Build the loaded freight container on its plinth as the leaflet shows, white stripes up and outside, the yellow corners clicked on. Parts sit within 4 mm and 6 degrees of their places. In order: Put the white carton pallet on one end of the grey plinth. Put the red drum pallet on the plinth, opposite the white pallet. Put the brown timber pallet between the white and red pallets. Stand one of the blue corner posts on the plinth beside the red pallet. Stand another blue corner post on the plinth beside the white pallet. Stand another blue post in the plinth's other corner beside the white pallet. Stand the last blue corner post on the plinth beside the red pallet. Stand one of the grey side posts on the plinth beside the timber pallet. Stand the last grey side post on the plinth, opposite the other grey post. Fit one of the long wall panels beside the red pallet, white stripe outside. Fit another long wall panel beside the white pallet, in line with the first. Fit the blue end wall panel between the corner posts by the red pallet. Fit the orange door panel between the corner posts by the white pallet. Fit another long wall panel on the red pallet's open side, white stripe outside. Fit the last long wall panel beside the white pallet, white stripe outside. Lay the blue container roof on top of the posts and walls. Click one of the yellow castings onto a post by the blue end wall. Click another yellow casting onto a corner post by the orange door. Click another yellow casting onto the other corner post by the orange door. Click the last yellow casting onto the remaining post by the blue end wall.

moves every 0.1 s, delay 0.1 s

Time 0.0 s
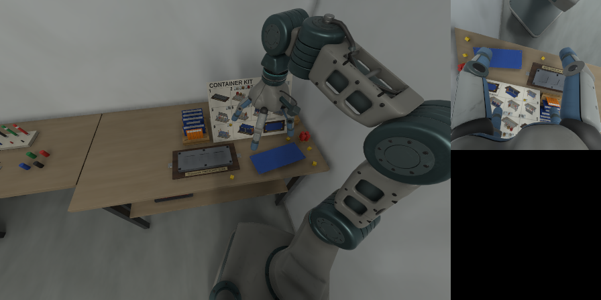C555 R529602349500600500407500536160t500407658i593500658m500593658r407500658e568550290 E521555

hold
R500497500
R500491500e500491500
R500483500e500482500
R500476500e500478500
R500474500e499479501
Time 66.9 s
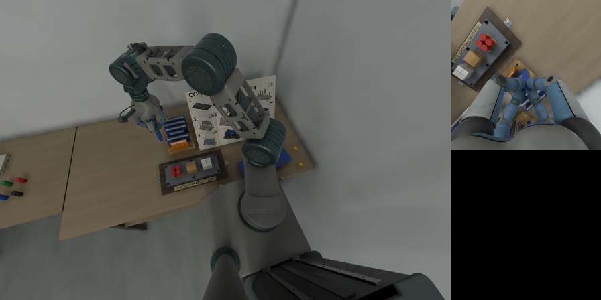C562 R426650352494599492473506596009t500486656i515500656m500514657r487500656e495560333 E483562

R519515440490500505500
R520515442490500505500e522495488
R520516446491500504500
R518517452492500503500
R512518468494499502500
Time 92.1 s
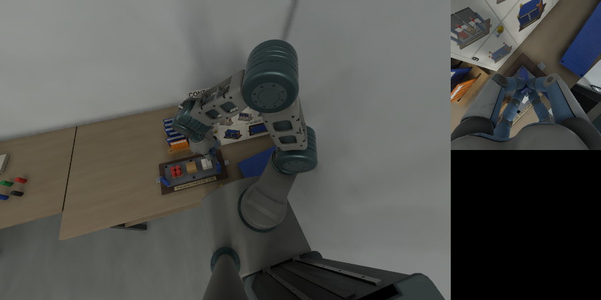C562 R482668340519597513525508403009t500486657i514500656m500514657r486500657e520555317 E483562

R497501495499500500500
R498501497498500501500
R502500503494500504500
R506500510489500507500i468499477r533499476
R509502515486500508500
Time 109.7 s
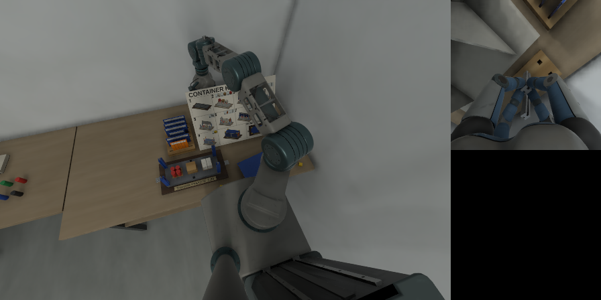C562 R474671421502600494473506596013t500485658i516500658m500517658r483500657e512589367 E483562

Rt500509494i487500492m500486492r513500493
Rt500513493i482500489m500481489r517500490
Ri483500491m500482490
R500498500t500514493i480500489m500479488r520500489
R500488500t500521487i470500479m500469479r530500480
R499477499t500523486i468500477m500466477r532500478
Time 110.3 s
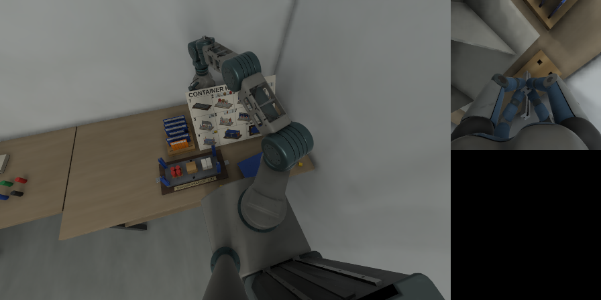C562 R474671421502600494473506596010t500486657i514500657m500515657r485500656e512589367 E483562

R491470497i467500476m500467476r532500477e496492498
R481469495500500499500
R467468491
R455469485500500500500
R451474479501500501500
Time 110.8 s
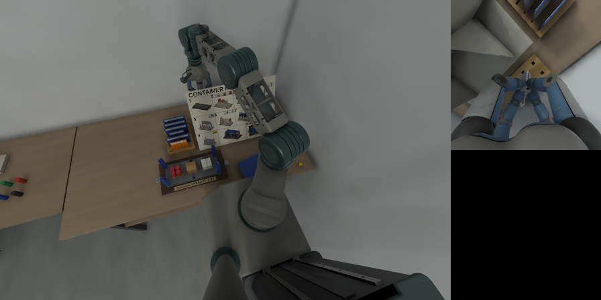C562 R466657418502600494473506596009t500486657i514500656m500515656r486500656e507584365 E483562

R452481474502500502500
R455487469502500503500
R458490464502500504500
R468492455502500505500e500485475
R481493446502500506500
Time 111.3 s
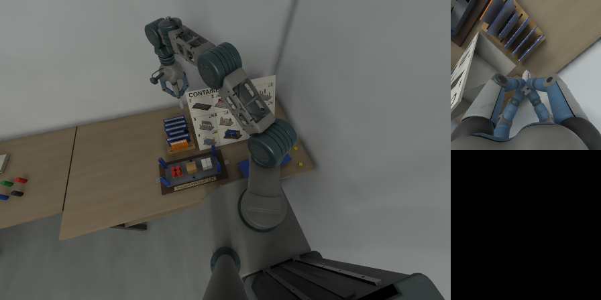C562 R441647404498600497473502596009t500486657i514500656m500515656r486500656e495578357 E483562

R497495445502500506500
R506497447502500506500
R514499445502500507500
R521500441503500507500
R526504439503500507500
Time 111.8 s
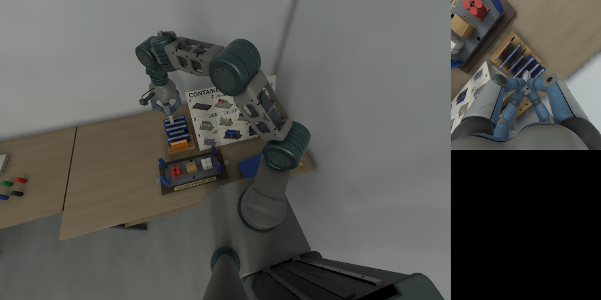C562 R438645375488599502474494596009t500486657i514500656m500515656r486500656e508565338 E483562

R528510441503500507500e542482459
R532517446502500506500
R535523450502500505500
R534528456
R532531464500499501500e515491486
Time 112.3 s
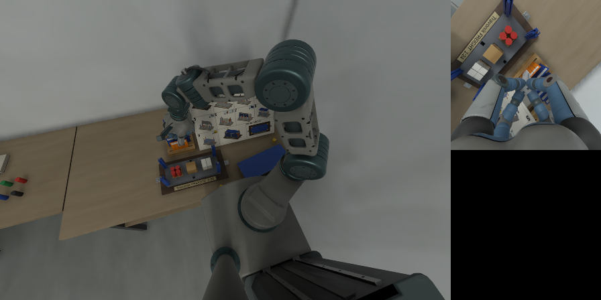C562 R453652345475597509475485596009t500486657i514500656m500515656r486500656e529555317 E483562

R522528477e503494497
R511523489
R503513496
R501504499
R500500500500500500500
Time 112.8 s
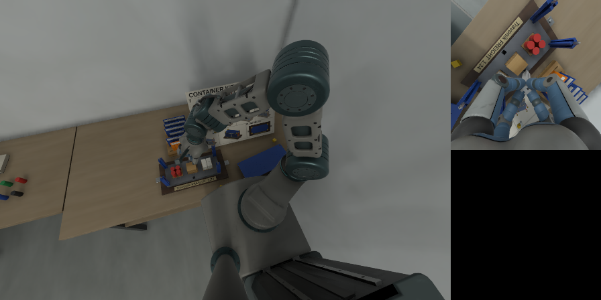C562 R463665334474596509475484596009t500486657i514500656m500515656r486500656e531553314 E483562

hold
hold
R500503500501501501500
R499506500503502502500
R500507500e495499501
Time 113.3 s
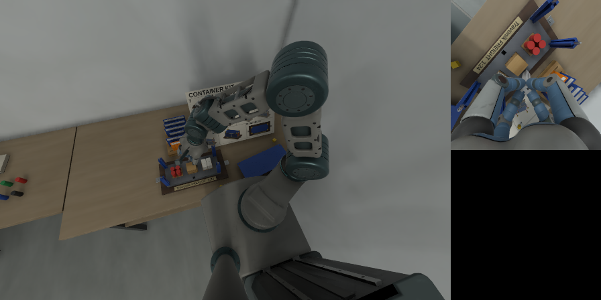C562 R463666334473596511477482596009t500486657i514500656m500515656r486500656e530554313 E483562

R501505500e496498503
R502503500e499499501
R505502498e502499499
R505501497
R503501498499500498500
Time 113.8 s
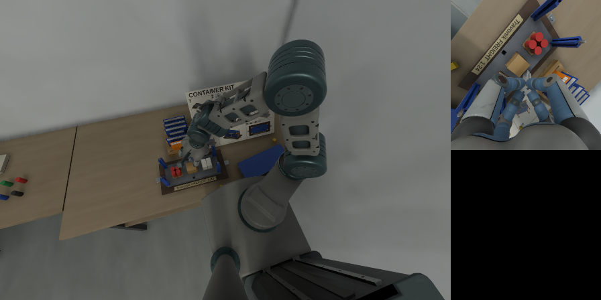C562 R464668334473595512477481595009t500486657i514500656m500515656r486500656e530553314 E483562

R497500502496500494500
R490500506494500489500
R484502509492500486500
R483503510492500485500
R485506509493500487500
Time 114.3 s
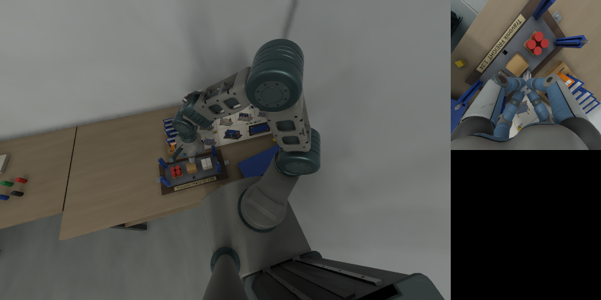C562 R460668336488599503475494597009t500486657i514500656m500514656r486500656e522555319 E483562

R489508506495500490500
R494507503497500495500
R498504501i468499477m500468478r532499477
hold
R500501500
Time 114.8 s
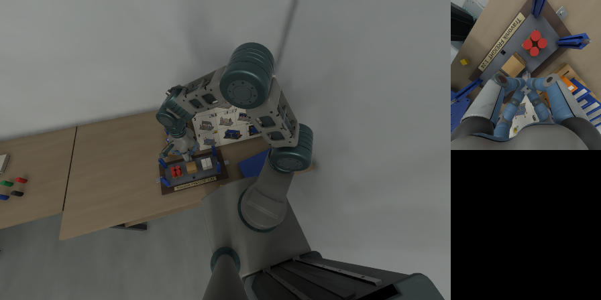C562 R457671338500600497475503597009t500486657i514500656m500514656r486500656e511560325 E483562

Ri468499476r532499477
Ri468499477r532499477
Rt500517490i475499484m500475484r525499484
Rt500506497i491500495m500491495r509500495
Rt500499500i501500500m500501500r499500500
Rt500497500i503500500m500503500r497500500
Rt500496500i504500500m500504500r496500500
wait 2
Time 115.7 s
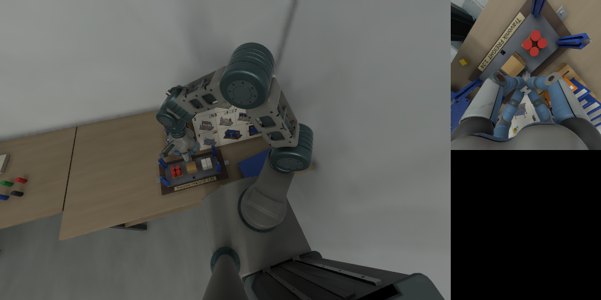C562 R457671338500600497475503597017t500482657i518500657m500518657r482500656e511560325 E483562

Rt500498500i502500500
Rt500498500i502500500m500501500r498500500
Ri502500501m500502501r498500501
R500498500t500498501
R500488501
R501477502t500499500i501500500
R503469509
